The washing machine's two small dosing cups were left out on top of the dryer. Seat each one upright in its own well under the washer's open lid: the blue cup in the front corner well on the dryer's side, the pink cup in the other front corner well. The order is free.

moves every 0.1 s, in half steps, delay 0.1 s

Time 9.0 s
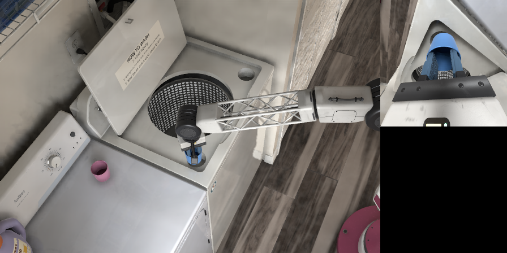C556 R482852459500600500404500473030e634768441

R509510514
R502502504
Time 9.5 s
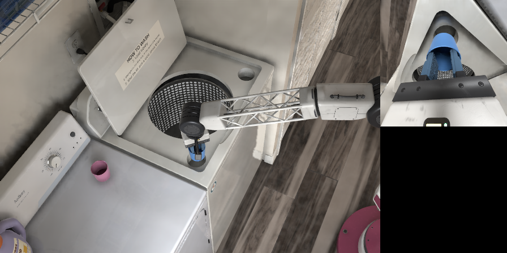C556 R483855462500600500404500473030e634768441

hold
R496516506
R494532510
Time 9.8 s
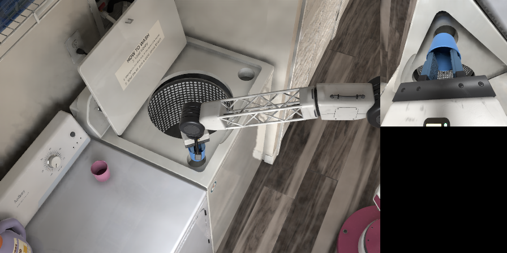C556 R483856462500600500404500473030e634769442

R494546510
R494550505
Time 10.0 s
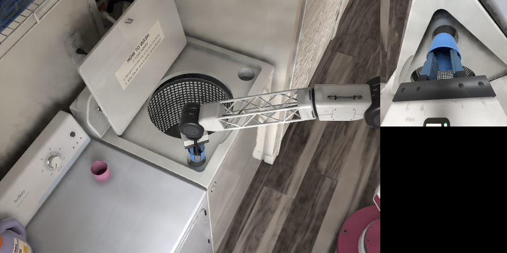C556 R482860463500600500404500473030e632771442

R497558504e488528503
R499560503
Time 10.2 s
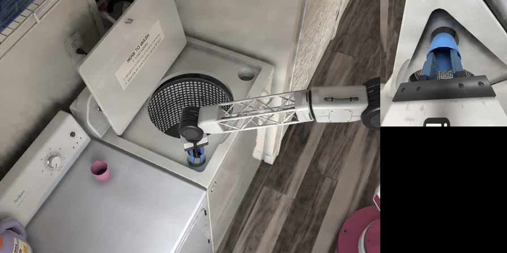C556 R482866464500600500404500473030e631773443

R501558502
R500552500
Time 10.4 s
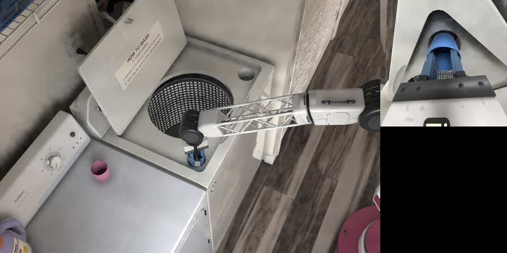C556 R482873464500600500404500473030e630776443

R500542500
R500530500
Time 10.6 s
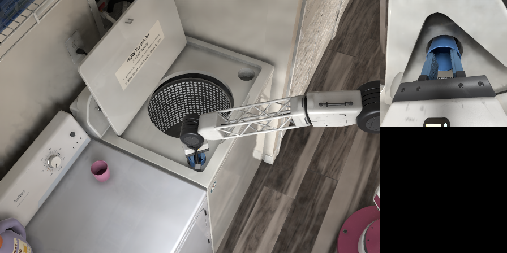C556 R482878464500600500404500473030e629777443

R500518500
R499512498500500500490
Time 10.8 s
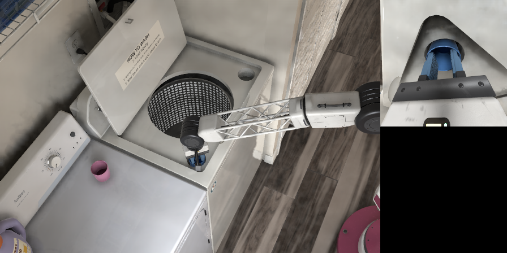C556 R482880464500600500404500473030e628778443

R499506498500500500490
R499502498500500500490
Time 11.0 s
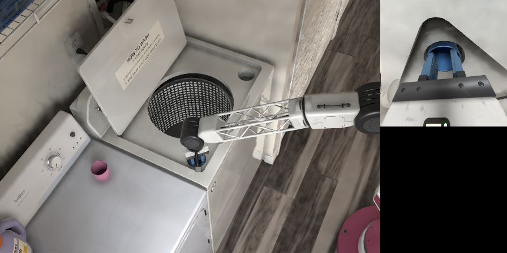C556 R482881464500600500404500473030e628778443

hold
R499502498500500500490
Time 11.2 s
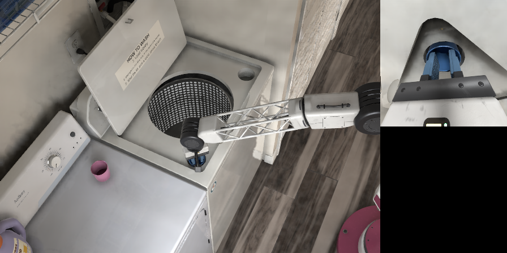C556 R482881464500600500404500473020e628779443

R500500500500500500488
hold
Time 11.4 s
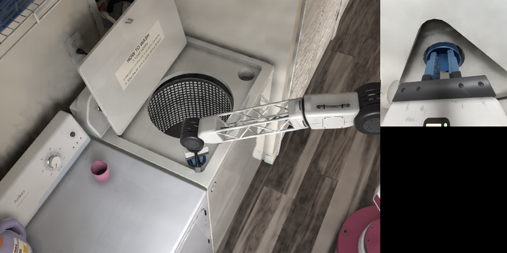C556 R482881464500600500404500473014e628779443

hold
hold
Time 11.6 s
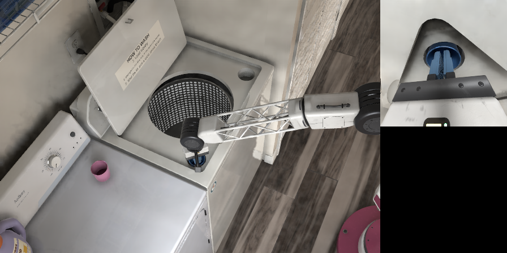C556 R482881464500600500404500473005e628779443

hold
R499482498495506503500
R498462496489514505500
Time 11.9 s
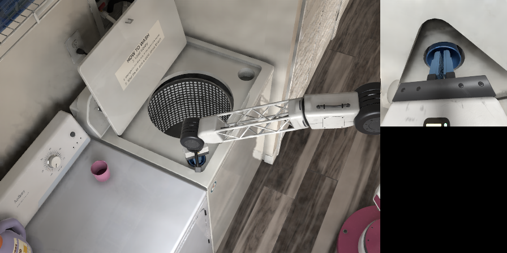C556 R482880463499600498403499474005e628778443

R498442496486522509500
R499436498485526510500
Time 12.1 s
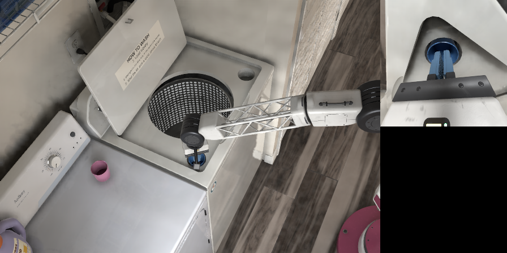C556 R481874463496600494402495482005e631775444

R490428498481528511500e524480509
R477430498478530510540
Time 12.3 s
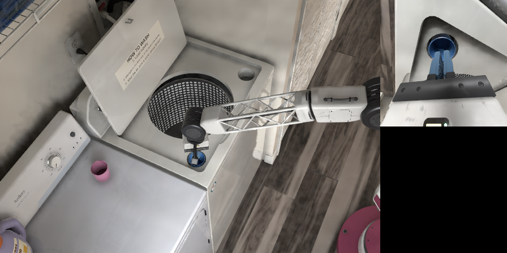C556 R480866463491599488401490493005e633773444

R462438494480532509540
R446444488481532511540
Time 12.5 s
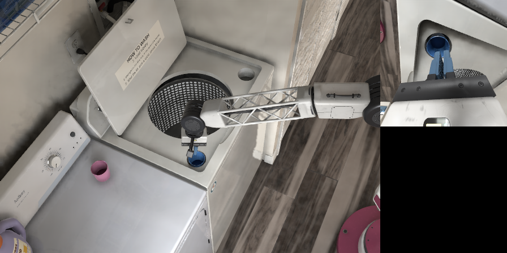C556 R477859462486597482401486506005e633772445

R435456484479530512540
R427466486479530512540
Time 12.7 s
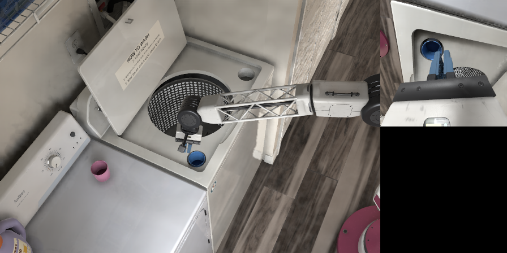C556 R470854461479595477403483518018e631772446

R423476488479530512540
R420482489479530512540
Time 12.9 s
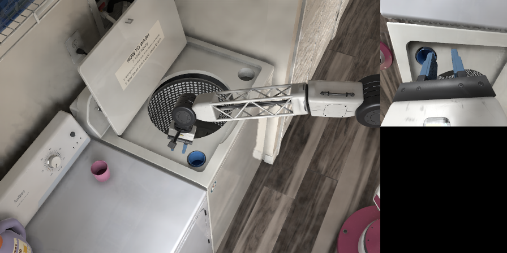C556 R461851459472592472407481530045e627774447

R421488491479532512540e461536505
R423492492481532511540e462538505
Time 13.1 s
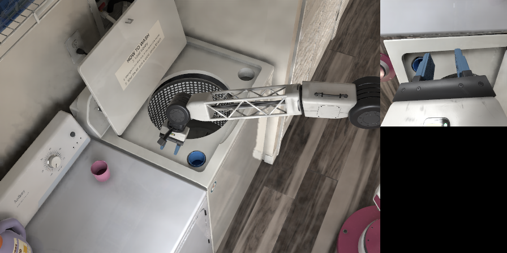C556 R453849458465589469412480543060e622778447

R421498493481530511534e460538504
R417500493479530512500e457540503
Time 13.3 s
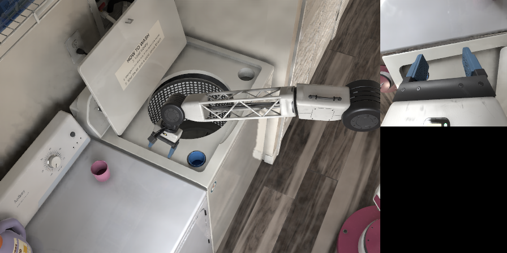C556 R444849458458585467418480554088e618782448

R416502491479532512500e456542501
R417502489480532514500
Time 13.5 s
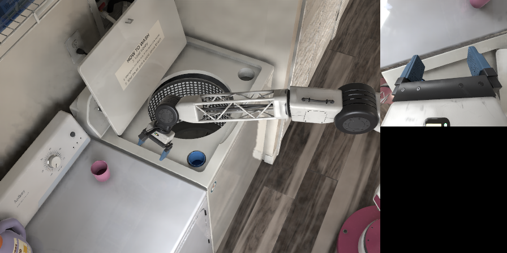C556 R435849457451581466426482565094e613787448

R417500489480532514500
R418502490481532511500
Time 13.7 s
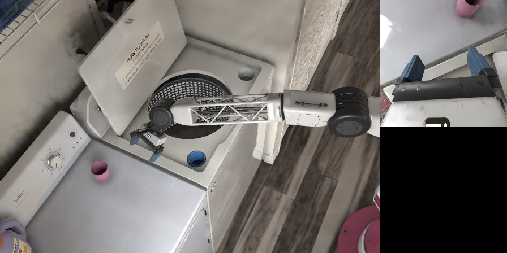C556 R427849456444576467435484574094e608791448

R418500490481530511500
R417504493480530514500
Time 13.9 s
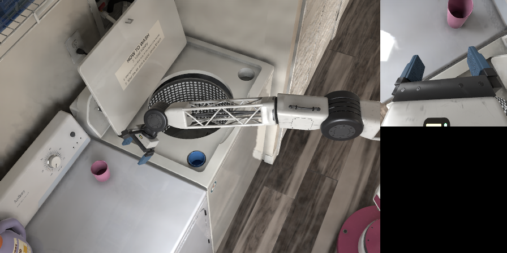C556 R418849455437571468444487582094e603795448

R417510493480532514500e453558494
R418514490482532513500
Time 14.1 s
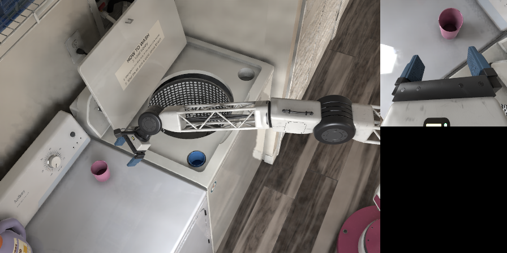C556 R409849454431566471455492589094e598801447

R427514490483528510500
R442512494486522509500
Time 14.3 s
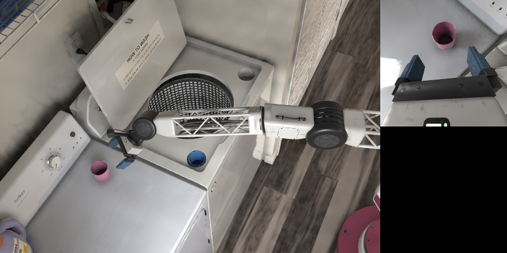C556 R401851453425561474465496593094e593807446

R460510499490516507500
R475508499494510505500
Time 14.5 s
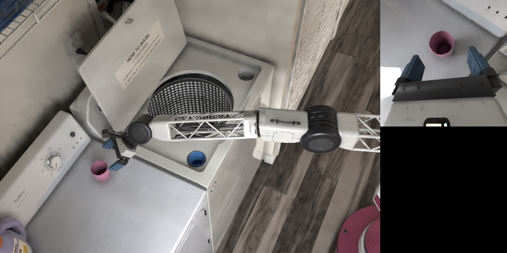C556 R396852453422559476471499596094e590810446

R487506500
hold
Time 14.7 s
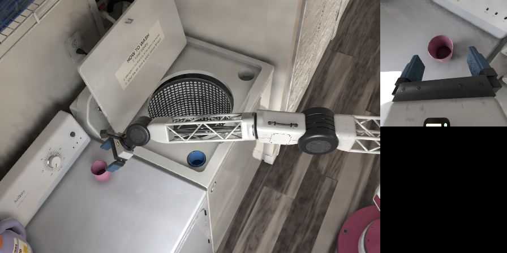C556 R394852453421558477472500596094e589811446

hold
hold
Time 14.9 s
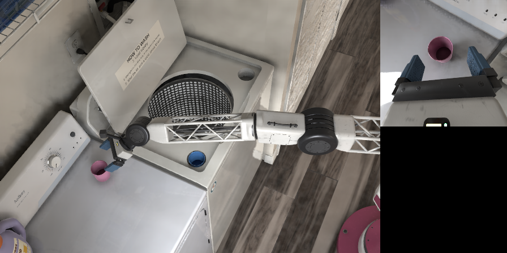C556 R394852453421557477472500596094e589811446

hold
R489512492
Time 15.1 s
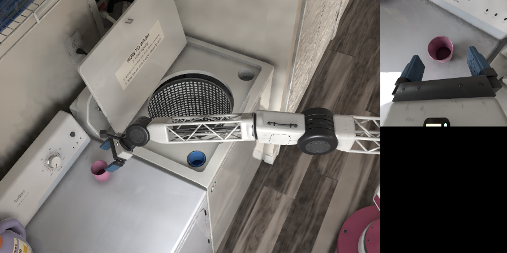C556 R394852453421557477472500596094e589811446

R478524482
R467538478
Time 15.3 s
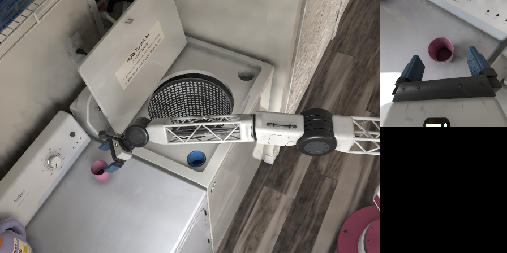C556 R392855451422558477472500596094e586814445

R464536480
R465536483
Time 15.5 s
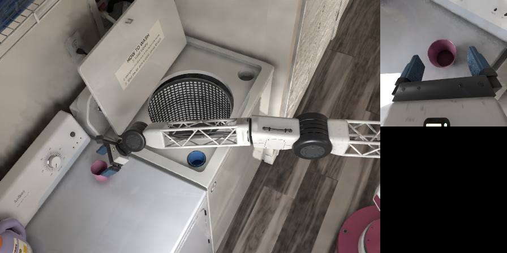C556 R388859449421558477472500596094e583819444

R470528488
R479518492
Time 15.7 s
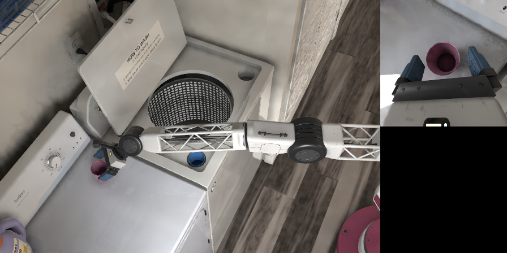C556 R385862448421558477472500596094e580824444

R488514494501502502469
R495508498
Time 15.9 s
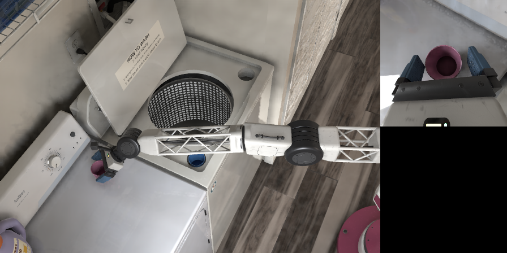C556 R383864447421557478473500596094e578826443

R497504499500500500500
hold
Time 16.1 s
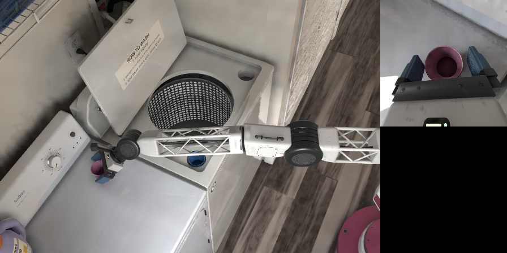C556 R383864447421557478473500596094e578826443

hold
hold
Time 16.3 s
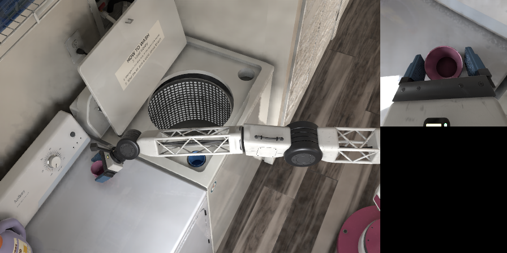C556 R383864447421557478473500596068e578827443

hold
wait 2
R502486499500498500494
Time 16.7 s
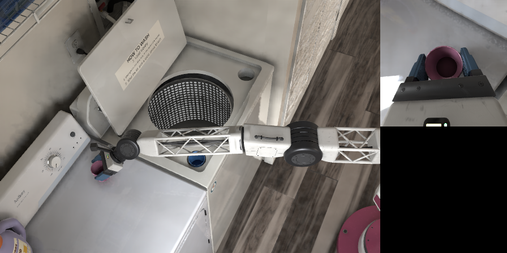C556 R383864447421557478473500596067e578827443

R507472497500494500500e504480503
R525464488500490500500e519442502
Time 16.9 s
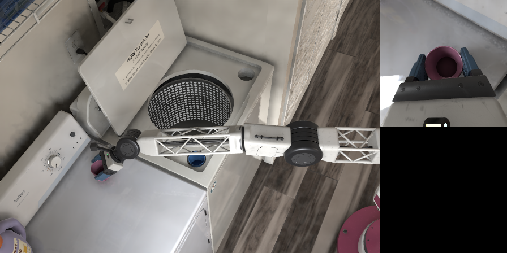C556 R383863447421557477472500596067e578826443

R546468480500486500500e537416498
R564476472500484500500e548400495
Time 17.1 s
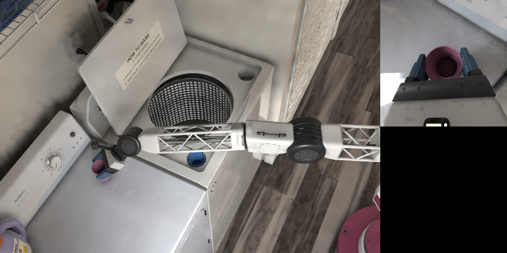C556 R388858444422557473466499594066e582816443

R573490467499482498500e552396493
R582496463499480498500e554392492
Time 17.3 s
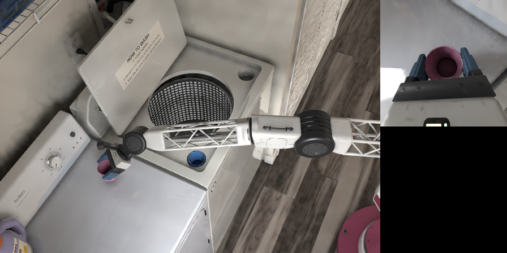C556 R396857441424557468461500592066e588805442

R595498457499478498500e557384490
R605500450499478498500e561382489
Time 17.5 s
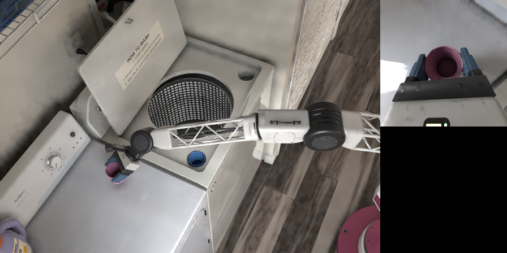C556 R406857436427557462454500589066e594792441

R608498448500476500500e561390489
R604502453502476499500
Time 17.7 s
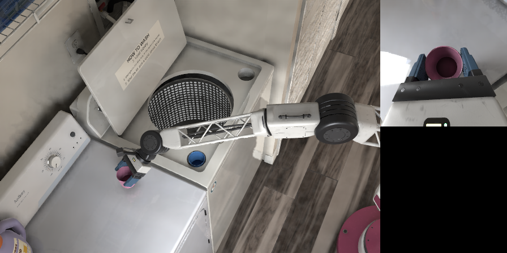C556 R418856431430556456446500584066e601780440

R586514461501478497500
R562528473499482498500
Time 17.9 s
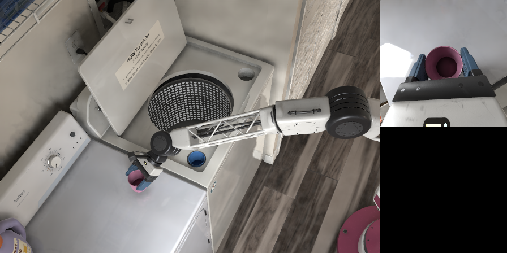C556 R427857426434557451440499580066e607774439

R535536485499488498500
R513532494500492500500
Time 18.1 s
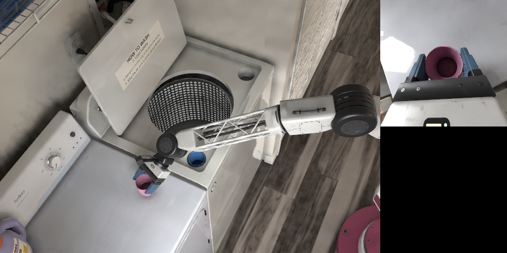C556 R432861424437557448436500577066e608774439

R501526497
R499516498500498500527
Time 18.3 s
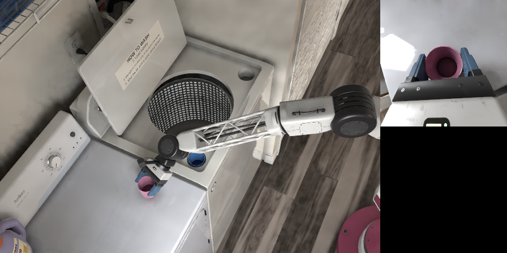C556 R432864424437557447435500576066e607775439

R500506500
R501504502
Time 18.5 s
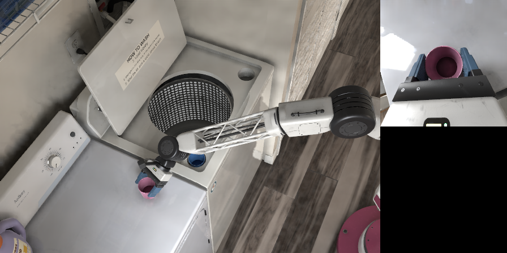C556 R432864424438557446435500576072e607775439

hold
hold
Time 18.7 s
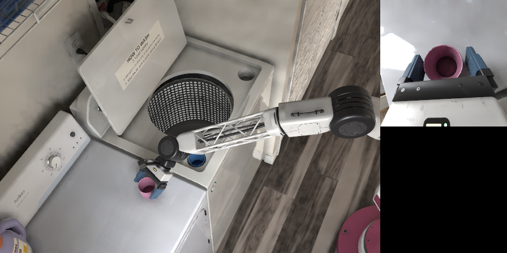C556 R432865424438557446435500576093e607776439

hold
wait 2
R499488498508496494500
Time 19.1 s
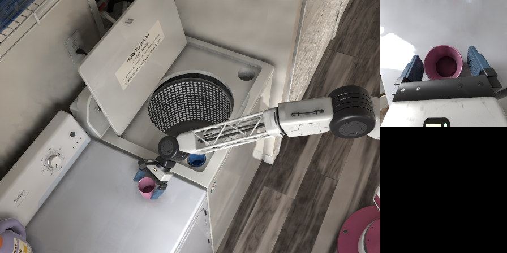C556 R432865424438557446435500576093e607776439

R499476498516492488500
R500464500523488483500
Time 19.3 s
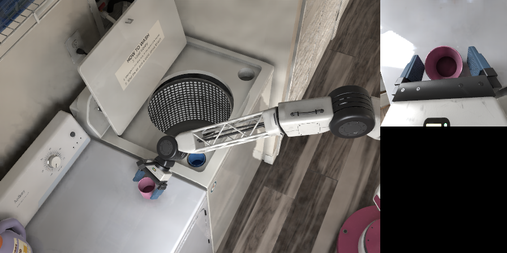C556 R432862424442563448432498574093e606774438

R504464503527486478500
R504464503530486479500
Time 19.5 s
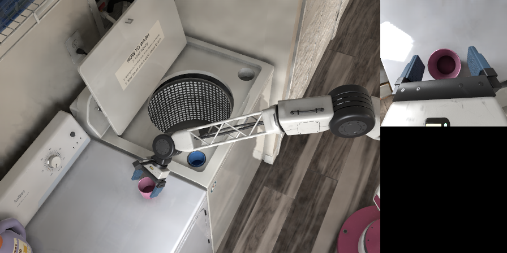C556 R432859424448569451429497571093e606773438

R506470504530486479460
R506482504529486477460
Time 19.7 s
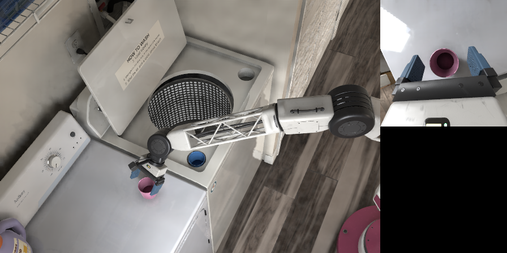C556 R433855425458580458424495565093e604772436

R504488505527486478460
R504498503527484478500
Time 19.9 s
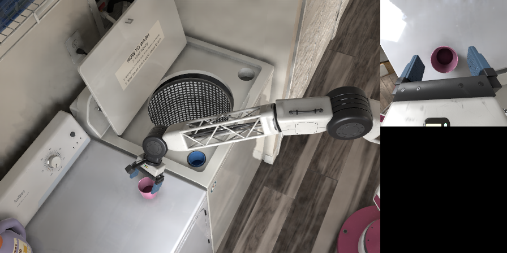C556 R433854425467587464421495561085e602773435

R504500503530484479460
R504502503530486479460
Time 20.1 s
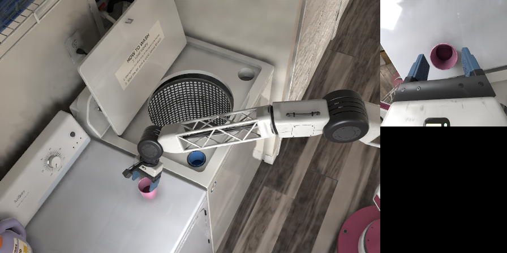C556 R434854426476593473417495555056e599776433

R504502503530486479460
R504502505529486477466
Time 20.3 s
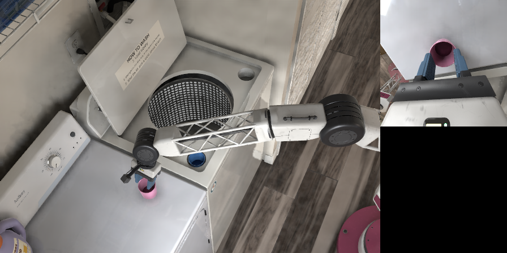C556 R434854426484597482414495550027e596779431

R503500505527486478500
R502502504523488483500
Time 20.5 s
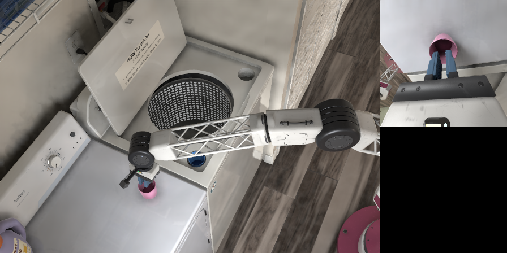C556 R435854427493599492411498545006e593782430

R503500501518490487500
R501500502510494493500
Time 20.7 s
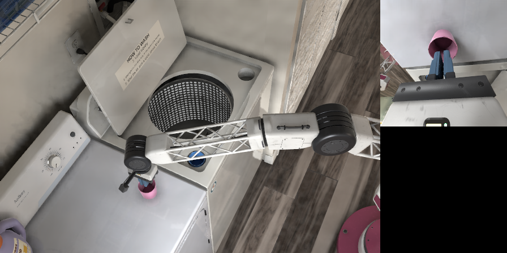C556 R435854427498600498409499542006e591785428

R500502500
hold
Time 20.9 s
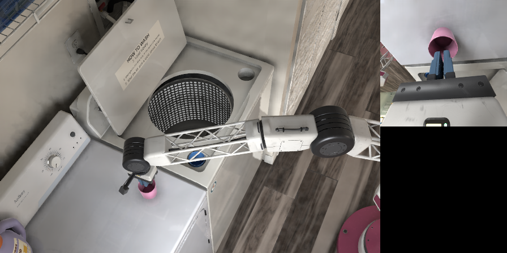C556 R435854427499600500409499541006e591785428

hold
R499512498
